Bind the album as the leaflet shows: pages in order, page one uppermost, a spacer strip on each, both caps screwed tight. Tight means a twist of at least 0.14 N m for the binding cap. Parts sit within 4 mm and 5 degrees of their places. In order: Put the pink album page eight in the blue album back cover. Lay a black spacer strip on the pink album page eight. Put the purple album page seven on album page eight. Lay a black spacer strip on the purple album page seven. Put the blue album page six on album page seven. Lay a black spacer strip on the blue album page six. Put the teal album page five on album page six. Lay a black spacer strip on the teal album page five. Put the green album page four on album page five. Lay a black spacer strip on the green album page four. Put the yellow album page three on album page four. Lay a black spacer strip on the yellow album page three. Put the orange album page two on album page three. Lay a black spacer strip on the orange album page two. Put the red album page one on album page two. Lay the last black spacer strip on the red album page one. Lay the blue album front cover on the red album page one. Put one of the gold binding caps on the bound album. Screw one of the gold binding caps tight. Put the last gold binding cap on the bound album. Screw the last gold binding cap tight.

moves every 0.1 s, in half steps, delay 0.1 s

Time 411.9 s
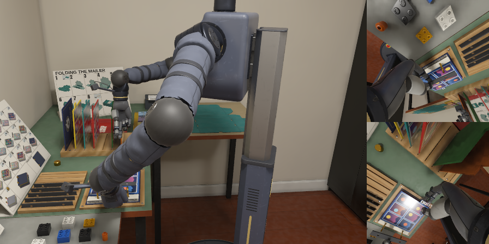C520 R435620534509567426492574567017t515531625i523563625m506563625r490540566l479539560e486566613 L443639468488514598488402512000t515460624i517447626m506455563r490457556l478458551e494552389

R492484504507492508500t500504499m500499500 L500504500497500498500
R483466510514484515500t501508498i500498500m500497499r500500498l500501498 L501506498496502495500
R475448514521476526500t500503499i500499500m500499499r501500500l500501500 L501508498498502493500
R471438518526470532500t500504499i500498499m500498499r500500499l500500499 L501508498498502493500
R470432520528468536500t500496501i500499500m500500501r500500501l500500501e477442510 L500510500
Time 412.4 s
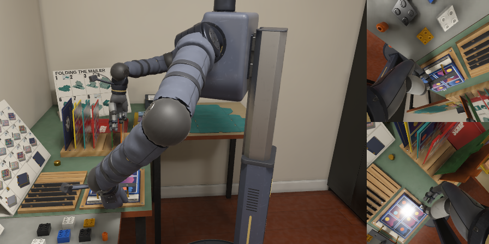C520 R431612537508577436472563572011t515536624i523562625m506561624r490540565l479539559e484561613 L443640467489516598484402514000t515460624i517447626m506455563r490457556l478458551e493552390

R470434520528468536500e480440510 L500508500
R469436522528468533500t500496501 L500506500
R468438526528466533500
R463448532527464530500 L500502500
R458462539525460526500 L501502498
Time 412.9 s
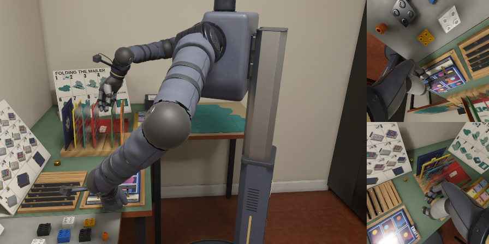C520 R421595545497592460433528569014t515533624i523561625m506561626r490540566l479539560e479546617 L443642467490517598483403515000t515460624i517447626m506455563r490457556l478458551e493554391

R454474545524458521500 L502502501
R450484553524456515500e516468532 L503502502
R448496559522454511500e517472530 L500506503t503492498
R446506565521454508500e518482526 L499508502
R445512566520454507500e518486523 L499508502
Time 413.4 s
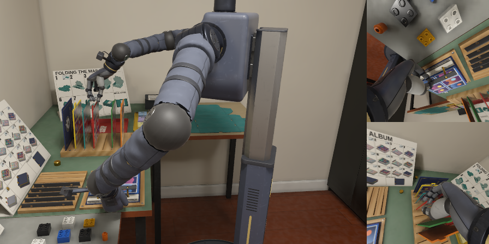C520 R407591559494598480407503538014t515533624i523561625m506561626r490540566l479539560e482537624 L443643468490517598483403515000t516460624i517447626m506455563r490457556l478458551e493555391

R445514566521454506500 L500506500
R447512568521454506500
R450508563519456504500
R462506551516466505500 L500500500
R474506535511476506500
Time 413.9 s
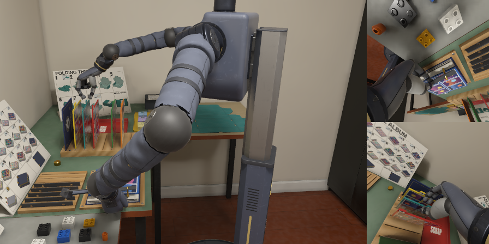C520 R393594578495600497400495496014t515533624i523561625m506561626r490540566l479539560e485533627 L443644468490517598483403515000t516460624i517447626m506455563r490457556l478458551e493557391

R486504519505488504500
hold
R501498498500500500500
R501498498
R500502500
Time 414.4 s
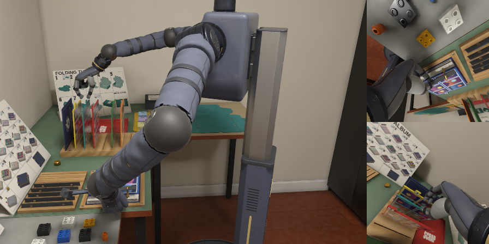C520 R390594581494600500401494488014t515533624i523561625m506561626r490540566l479539560e485534627 L443644468490517598483403515000t516460624i517447626m506455563r490457556l478458551e493557391

R500522500 L500502500494500501500
R501540498e495512494 L500506500492500501500
R501546498e498518493 L499506502490500503500
R500540500e498520493 L499506502490500503500
R502536501 L500506500490500503500
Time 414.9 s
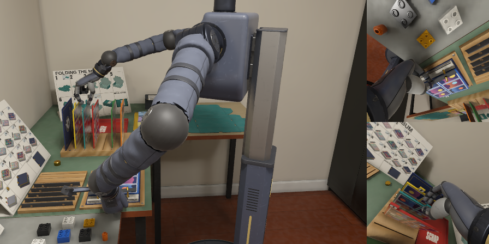C520 R390602581494600500401494488014t515533624i523561625m506561626r490540566l479539560e484536626 L443646468490523597485403521000t516460624i517447626m506455563r490457556l478458551e491555391

R502532501 L502506501490500503500
R502518501 L500504500492500501500
L500504500492500501500
R500500500
L500500500
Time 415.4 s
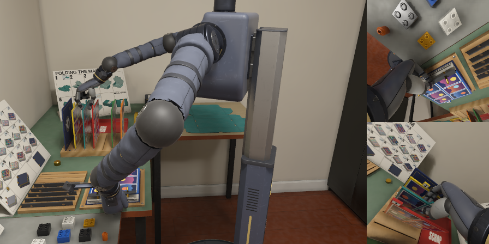C520 R391608581494600500401494488014t515533624i523561625m506561626r490540566l479539560e484540625 L443647468489530595486405529000t516460624i517447626m506455563r490457556l478458551e489554391

hold
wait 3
L503502500
hold
hold
hold
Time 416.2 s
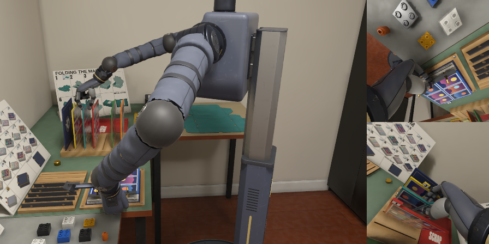C520 R391608581494600500401494488014t515533624i523561625m506561626r490540566l479539560e484540625 L443648467489530595486405529000t516460625i517447626m506455563r490457556l478458551e489554391

Rt500505500i500496500m500494500 Lt500496499i500505499
Lt501500500i500501500
Rt500505500i500495500m500494500 Lt500502500i500499500
Rt500505500i500495500m500494500 Lt500503500i500497500
Rt500503500i500495500 Lt500503500i499492501
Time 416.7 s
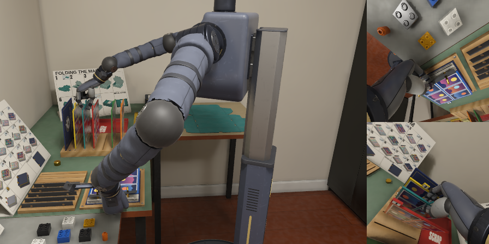C520 R391608581494600500401494488004t515537625i524556625m506555626r490540566l479539560e484540625 L444648467489530595486405529000t516463625i517447626m506455563r490457556l478458551e489554391

Rt500500499i500495500m500500499 Li499491501
Rt500507498i500498499m500497498 Li500493500
Rt501513496i499497498m500494497r500500497l500500498 Li499495500m500501505r500500503l501502502
Rt502518494i498495497m500492496l501500497 Li499496498
Rr500500497 Li499496499m500501503
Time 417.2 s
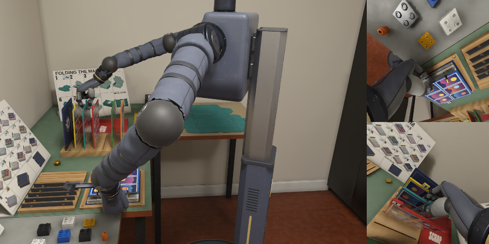C520 R391608581494600500401494488001t515538625i524554625m506554626r490540564l478539559e484540625 L443648467489530595486405529000t516465625i517444626m506456566r490457558l479460552e489554391

Ri498493497r500500497l501501497 Lm500500501r500501501l500500501
Rm499492496r500500497 Li500496501r500501501l500500501
Rr500500497l500500498 Li499495501
Rr500500497l500500498 L500500497r500501501l500500501
L501500488i499494502
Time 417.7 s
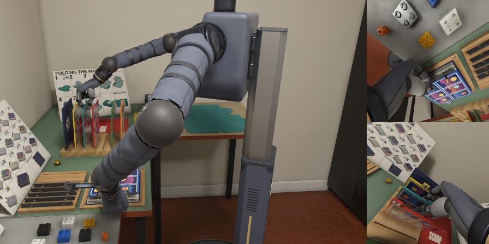C520 R391608581494600500401494488000t515539625i523554625m507554626r490540560l479540555e484540625 L443648468489530595486405529000t516465625i517443624m506456568r490458560l479460554e489554391

Rr500501498l500501498 L502498474
R500490500 L496486469500510507500
R502472501 L488470473500528520500i500501500m500500502r500500501l500500501
R501452496500500497500i499494498r499501499l500501498 L478458479500540530500i500503500m500501503r500501503l500500502
R498434486502500491500 L471452486501546536500t499500500m500501504r500502503
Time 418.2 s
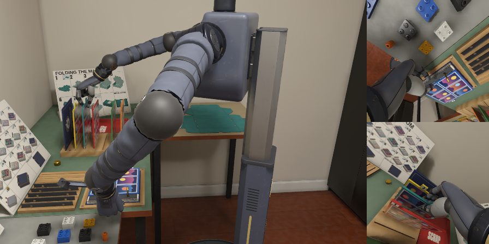C520 R391604581494600500401494488000t515539625i523554625m507554626r490541557l479541552e484539626 L442643461500530595500405530003t516465625i516439626m506456569r490459561l478460555e489549389

R498438459502502491500 L466454489500550537500i500502500r500501503l500500502e484476498
R501458418500504493500r500501499e468468463 L464462491500552537500m500500502r500500502
R504478391500506497500 L462472494500550537500m500499502r500500502l500500502
R506488382500508500500 L462480497498550539500
R507492380500508500500 L464482498500552540500l501500502
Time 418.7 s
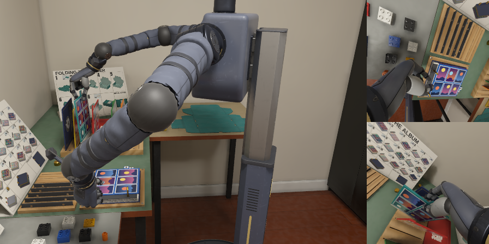C520 R391592562499600500400499491000t516539624i523555625m507554626r490542556l478542551e478531619 L434633458532537587545413520001t515465625i516441626m506457573r490460565l478460558e486545389

R507496380500508500500e460498423 L464482501500550540500
R511498396500518497500e464496421 L463484500498550539500
R520500420496532489500e473500430 L464486501498550539500
R530502447492544481500e480502443 L466486502500550537500
R533502472490550477500 L468484503498550539500
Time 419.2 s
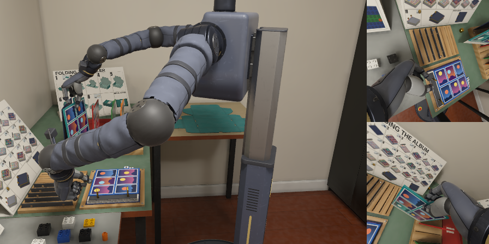C520 R395592534505600497401505511000t516539624i523555625m507554626r490542556l478542551e468531599 L424630457553554565577437490002t515465625i516441626m506456574r490460566l479460559e485554392

R532504487489552474500 L469486504498550539500
R532506491488552473500 L472488504497550538500
R532508491488552473500 L473490502497550538500
R533512490486550472500 L474492501498550539500
R534516491480546473500e502520497 L474494501498550539500
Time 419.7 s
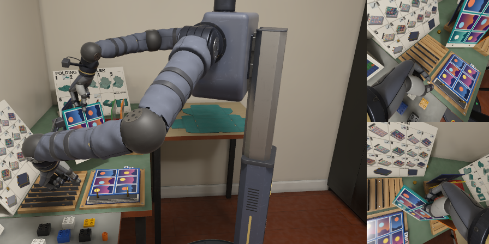C520 R405594530523595479422531555000t516539624i523555625m507554626r490542556l478542551e465534590 L416627457555575537580465452002t515465625i516441626m506456574r490460566l479460559e480560397

R537520490473540472500e508526513 L478494503496550539500
R538526489466536472500e512538524 L479494504496550539500
R538532489462532474500 L480494503496550539500
R540534487458528476500 L480494500497550538500
R541536486457526478500t500515495i499493497r500501500 L478494499498550539500
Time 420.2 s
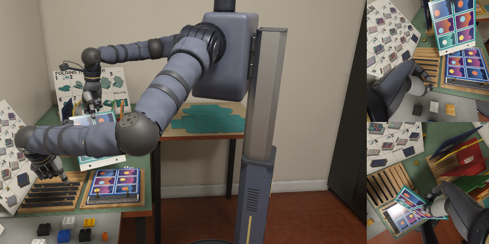C520 R416600525532576443456565562000t516539624i523555625m507553625r490542556l478542551e468543593 L409626456535593512557489418002t515465625i516441626m506456574r490460566l479460559e476564401

R541538486457526478500 L481496498498550539500
R540540487457526478500 L481498498497548538500
R541540488457526478500 L482498497498542533500
R542542484457526480500 L487498498498532526500
R542542481464524485500 L493500500498520516500
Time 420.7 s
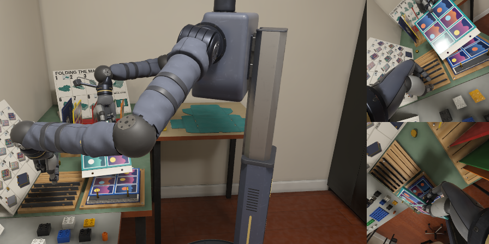C520 R427609520525539411486592537000t515538625i524554625m507553625r490543556l478542551e479562604 L403626455504600501518500402002t515465625i516441626m506456574r490460566l479460559e474566403

R541540478473518490500
R538534479482514494500
R534528481488512496500
R524520488491508498500
R512514494
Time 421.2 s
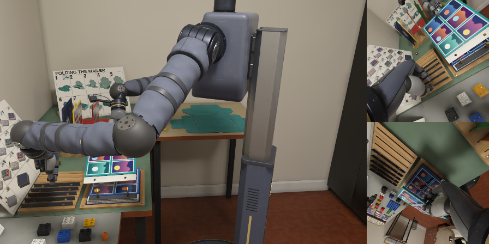C520 R436618514513518403498598518000t515538625i524554625m507553625r490543556l478542551e492577608 L402626455500600500512500401002t515465625i516441626m506456574r490460566l479460559e474566403

R504510501t501516494m499493497 L500498500
R502508501
hold
R501502498 L500500500
hold
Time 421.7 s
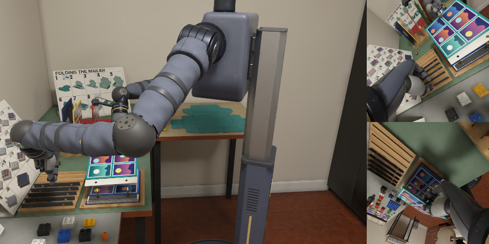C520 R437620513513517402498598517000t516538625i524554625m506553625r490543556l478542551e494579608 L402626455500600500512500401002t515465625i516441626m506456574r490460566l479460559e474566403

hold
hold
R503508500499500502500e499498502 L493506520t500501499i499499499
R503516500498498503500 L484516541
R502518501499496504500 L476526562
R501518498499498504500 L470530577t500501500
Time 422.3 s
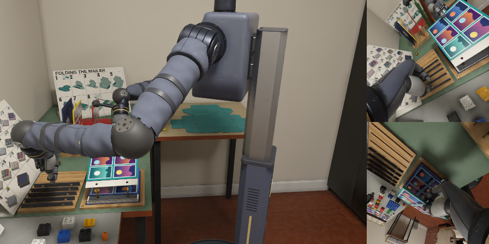C520 R438622513513517402496599517000t516538625i524554625m506553625r490543556l478542551e494579608 L400627459500600500512500401002t515466624i516441625m506456574r490460566l479460559e472569406

R501514498499498504500 L469536584
R500510500 L469538584
R500506500504500501500 L471536583
R500504500510500500500 L471530576
R500502500512500501500 L478522556
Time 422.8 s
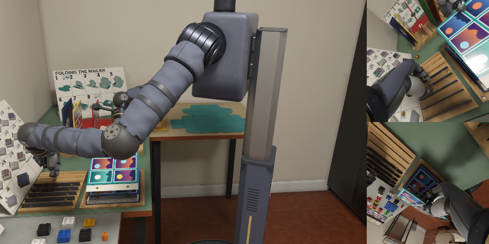C520 R438626513514519403493598518000t516538625i524554625m506553625r490543556l478542551e495580607 L392637481500600500512500401003t515466624i516441625m506456574r490460566l479460559e462578424

R501504498512500501500 L485514536
R501504498510500503500 L492508517
R501502498509500502500 L499502504
hold
hold
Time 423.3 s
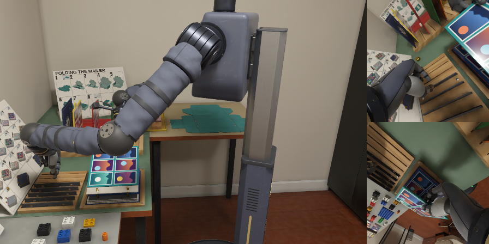C520 R438627513514529405492596528000t516539625i524554625m506553626r490543556l478542551e492578606 L388641490500600500512500401003t515466624i516441625m506456574r490460566l479460559e458580433

hold
hold
hold
R500506503504500501500 L500516500
R500514503509500502500 L500532500
R499518504512500501500 L500536500
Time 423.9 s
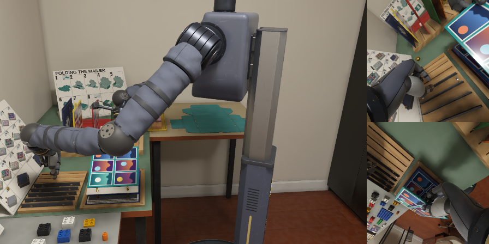C520 R438628513514530406492595529000t516539625i524554625m506554626r490543556l478542551e492578606 L388642490500600500512500401003t515466624i516441625m506456574r490460566l479460559e458581433

R499520504513500502500 L500530500
R500518503513500502500 L500524500
R500518503513500502500 L500516500
R499516502512500501500 L499508502
R499514502510500500500
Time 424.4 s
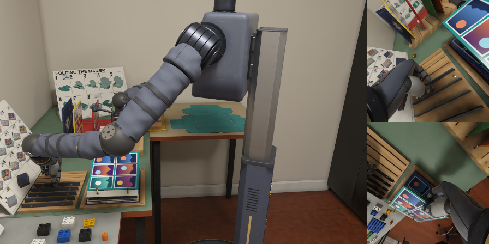C520 R438634514513541410490591540000t515539624i524555625m507554626r490543556l478542551e490577604 L388650490500600500512500401003t515466624i516441625m506456574r490460566l479460559e458583437

hold
hold
hold
hold
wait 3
R499516504507498500500t500508497i499497499m499496498 Lt500496500i500503500
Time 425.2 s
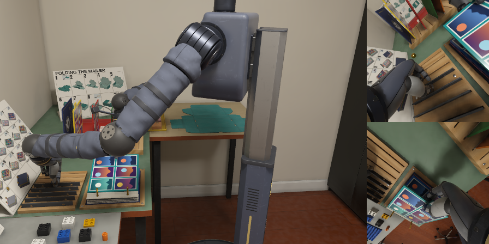C520 R438636514513545412490589544000t516539624i524555625m507554626r490543556l478542551e489577603 L388650490500600500512500401003t515466624i516441625m506456574r490460566l479460559e458583437

R498532509513496500500t500499500i500499500m500499500
R498534509516494499500t500498500i500501500m500501500 Lt500496500i500503500
R499530512518494499500t500497500i500502499m500502499 L498500499t500496500i500504500
R498518519519496502500t500497500i500504499m500504499 Lt500496500
R496508525518498503500t500494500i500507500m500509499r500499502l500499501e488482503 Lt500496500i500504500
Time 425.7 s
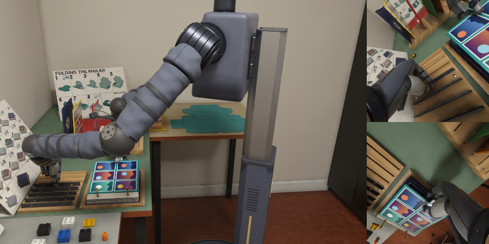C520 R437643516517555418489584554005t515537625i524557625m506556626r490543556l478542551e487577599 L387650490500600500512500401000t515462624i516444625m506456574r490460566l479460559e458583437

R497498530518500503500i500507501m500507500r500500504l501498505 L502498501t500499499i500502499
R496486535518502503500i500504501m500503500r500499504l500499504 L502494501t501495498i501506498m500500499r500499499l500500499
R495456536510504503500i499500500r500497504l501498504 L501474498500498497500t501492497i501508497m500500497r500500497l500500497
R496430539504508501500i500498500m500499499r500498504l500499504 L502450494500492493500
R497418540500508500500r500499505l501499504 L514446485504472478500m500500497r500500497l501500497e503482462
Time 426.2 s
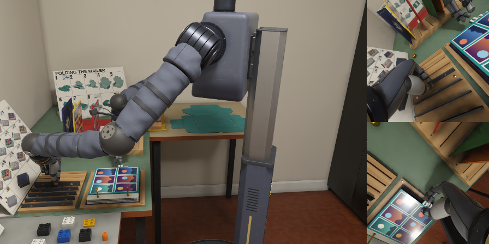C520 R436640525515567427487574565018t515531625i524564626m506564626r490541561l478540555e485571603 L388648490501600500513500401000t515460624i516446625m506456573r490460565l479460558e458582436

R498420539498508499500 L528454473507450460500m500500497r500500497l501499498
R498436529500506500500 L531460466507440450500m500500497r500500497l501499498
R498456519500504500500l500500501 L531462466510438447500m500500497r500500497l500500498
R498480509 L532466464510438447500
R498494503 L535470464508438446500m500500497r500499497l500500498
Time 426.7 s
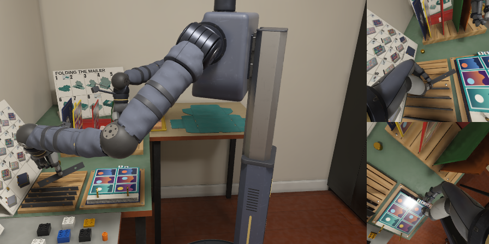C520 R435622534509567426491574566017t515531625i524562626m506563625r490540566l479539559e486564613 L395635484533593514553493416000t515460624i516446625m506456568r491460560l479460554e462578425

L535472464508436446500
L536474465507436448500m500500497l500499498
L540480467507438448500m500500497r499499499
L544486471508438446500
L549492474506440445500
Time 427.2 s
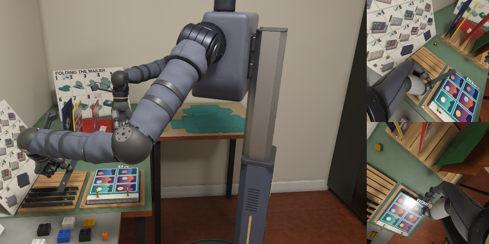C520 R435621534509567426491574566017t515531625i524562626m506563625r490540566l479539560e485563614 L406627475556568548582463457000t515460624i516446625m506456564r490459557l479459552e472575411

R502500501 L551498478506440445500m500499500r500498499l500499499e546470452
L556506482508440443500
L561510486508440443500
L563516490506440442500
L563518492506442442500
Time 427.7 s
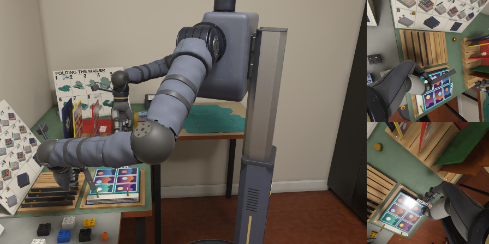C520 R435621535509567426491574566017t515531625i524562626m506563625r490540566l479539560e486564614 L421626471544535582564423498000t515460624i516446625m506455563r490457556l478458551e486567399

L564518491508442443500
L566518489506442445500
L566516492506442445500
L562516494507446448500
L545526496504462461500
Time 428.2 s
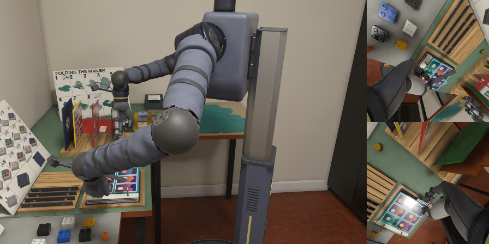C520 R435621535509567426491574566017t515531625i524562626m506563625r490540566l479539560e486564614 L437630469505515599511402515000t515460624i516446625m506455563r490457556l478458551e498556390

L526534499502478477500
L512530501500490490500
L503522500500498497500
L498514499
L500510500
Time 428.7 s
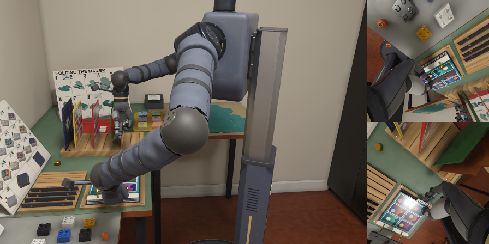C520 R435621535509567426491574566017t515531625i524562626m506563625r490540566l479539560e486564614 L443637468487514598488402513000t515460624i516446625m506455563r490457556l478458551e502557390

L500506500
L500504497
hold
L500500500
hold
